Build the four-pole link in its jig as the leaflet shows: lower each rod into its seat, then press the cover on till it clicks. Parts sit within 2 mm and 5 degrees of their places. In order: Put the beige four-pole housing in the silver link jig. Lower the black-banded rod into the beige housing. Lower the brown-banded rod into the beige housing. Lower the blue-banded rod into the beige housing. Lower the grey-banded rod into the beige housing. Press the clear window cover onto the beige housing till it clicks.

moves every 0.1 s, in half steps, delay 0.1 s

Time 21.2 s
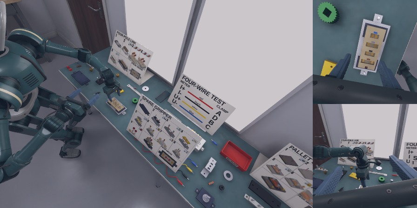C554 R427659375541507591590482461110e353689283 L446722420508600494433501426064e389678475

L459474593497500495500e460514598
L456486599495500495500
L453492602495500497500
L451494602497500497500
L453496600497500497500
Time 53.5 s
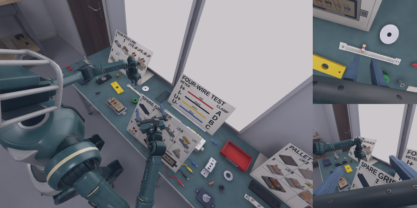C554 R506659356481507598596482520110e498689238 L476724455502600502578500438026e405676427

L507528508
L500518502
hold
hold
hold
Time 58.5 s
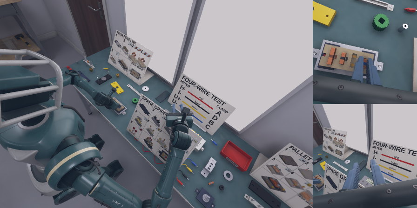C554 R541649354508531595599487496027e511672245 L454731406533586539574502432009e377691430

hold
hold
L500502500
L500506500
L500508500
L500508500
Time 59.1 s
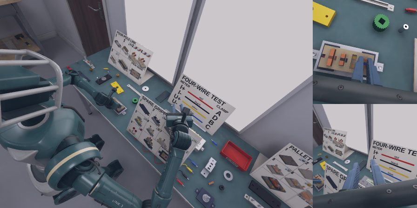C554 R541649354508531595599487496027e511672245 L454732407533586539574502432009e377691430

L500508500
hold
L498504500
hold
hold
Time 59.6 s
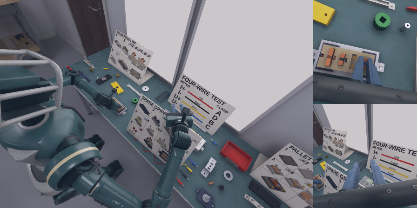C554 R541649354508531595599487496027e510672245 L454733407533586539574502432009e376691430

hold
L500500500500500500514
L500500500500500500507
hold
hold
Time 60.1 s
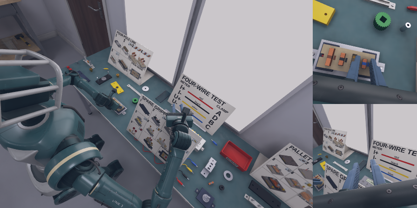C554 R541649354508531595599487496027e511672245 L454734407533586539574502432023e376691430

hold
hold
hold
hold
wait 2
R517496489498506502500 L502486502
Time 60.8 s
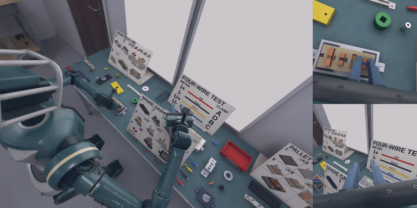C554 R541649354508531595599487496027e510672245 L454734407533586539574502432016e376691430

R536490477493512503500 L505470507
R560480460489520504500 L510450519500502500500
R575476449485526505500 L515440532500504502500
R587476441482530506500 L528438551497506503500
R589480440482532508500 L538446568497508503540
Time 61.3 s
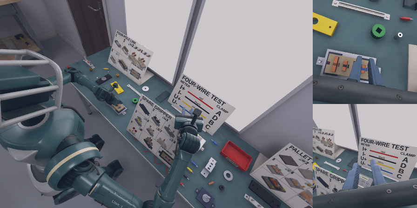C554 R554644345521540589598489482027e511667244 L457723412533586537572502431016e377687432

R586498437482532508500 L547460582495510503540
R575522437483532511500 L550474587495512505540
R566548435483534511500 L550480587495512505540
R557568435485532511500 L548486580495512503540
R553580434485532513500 L539490566495510503532
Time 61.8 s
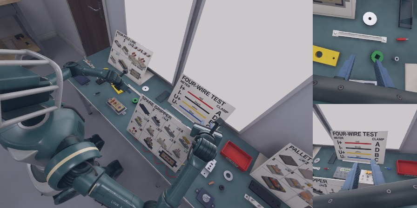C554 R574649329541555573589492456027e512662243 L469714433533590530565501424050e379678436

R553582434485532513500 L528492547498506502500
R552584434485534513500 L515496526
R549582435487532513500 L504498509500502500500
R544586438487532513500
R540590439487532513500
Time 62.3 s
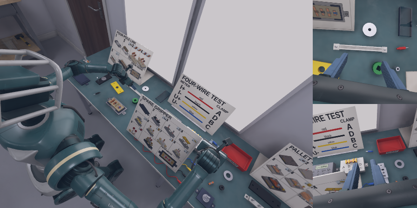C554 R588671311551569551574496432027e508661237 L474713442533591526562500421077e382676436

R533598444488532516500
R525598450492532517500
R518602457492532519500
R514606456492532519500
R516604456492532517500
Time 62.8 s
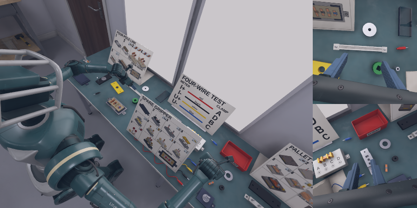C554 R595697298551581530551499414027e508664237 L474713442533591526562500422077e382676436

R518602455492532517500
R522594454494530517500
R524582454495526515500
R526568459497520512500
R523554470498512508500
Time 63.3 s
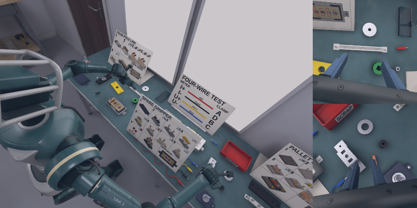C554 R601721286544589512527500404027e510672243 L474713442533591526562500422077e382676436

R514540483499506504500
R505526495
R500514498
hold
hold
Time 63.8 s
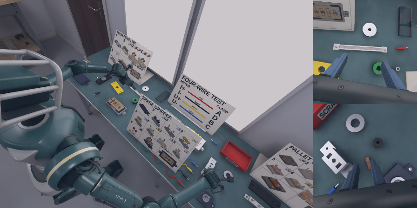C554 R603729283542590511523500403027e511675248 L474713442533591526562500422077e382676436

hold
R506510499497496505500
R513524497495490511500
R516534500497488514500
R515536499497488514500
R508530500
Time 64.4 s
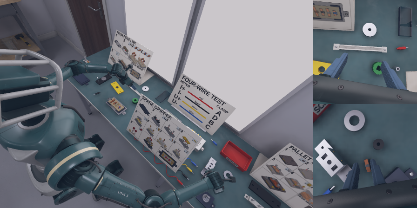C554 R606733282536593511529500404027e514677256 L474713442533591526562500422077e382676436

R504520501
R502510498498500500500
hold
hold
R500500500500500500474
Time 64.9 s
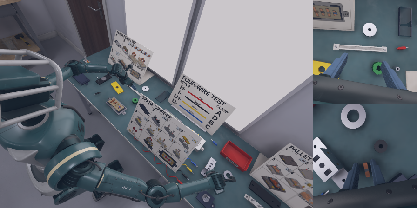C554 R607738282532594511532500405027e516677264 L474713442533591526562500422077e382676436

hold
hold
hold
hold
hold
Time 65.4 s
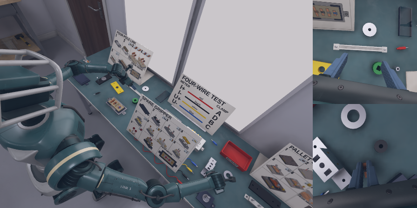C554 R607738282532594511532500405009e516677264 L474713442533591526562500422077e382676436

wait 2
R500486500 L501490513
R498470502 L501480525
R490448506 L501466541
R483432513 L501458553
R469422520500498500500 L501454560
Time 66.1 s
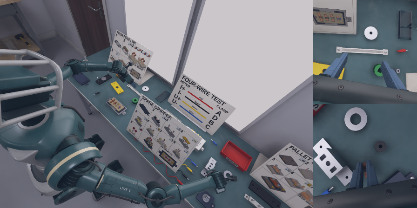C554 R606732283532594511532500405009e516675260 L474709447533591526562500422077e382674437

R453418527500496500500 L502456558
R439416527502494500500 L500462547
R431416524502494502500 L501472533502500500500
R428418521502494502500 L500486518
R424418520502494500500 L501494506
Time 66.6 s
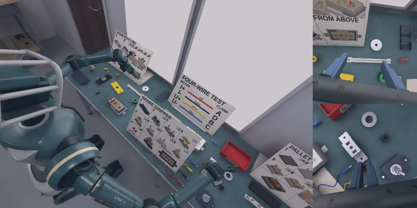C554 R593711289532594512535500406009e511669245 L474698459533591526562500421077e384668438

R422418518502492500500
R422418518500492502500
R422418518502492502500
R422420518502494502500
R419428523502494500500
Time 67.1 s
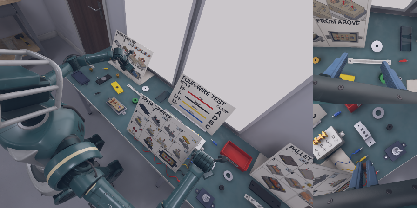C554 R573690294531594514541500409009e506659234 L474698460533591526562500421077e384667438

R420446529500492500500
R415468541500492502500
R411490552502492502500
R409508560502492502500
R407516561502492502500
